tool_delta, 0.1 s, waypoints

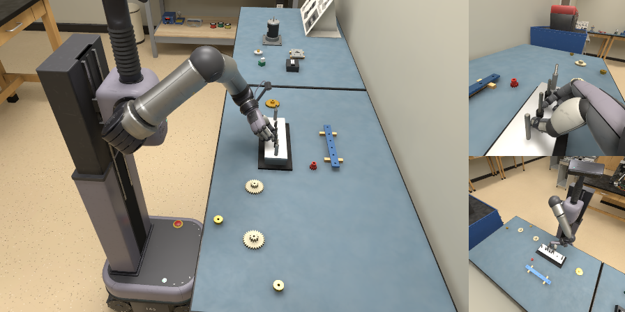R 137 718 906, 68 73 -8, -9 -3 -100, 12, tips 13 21 104, 13 55 106, 5 37 59, -8 34 54. Base. Camera 770, 0 66 75, 100 0 0

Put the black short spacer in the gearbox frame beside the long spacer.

R507502479500500500499t499501501i500500500m500500502r500500502 B499501500
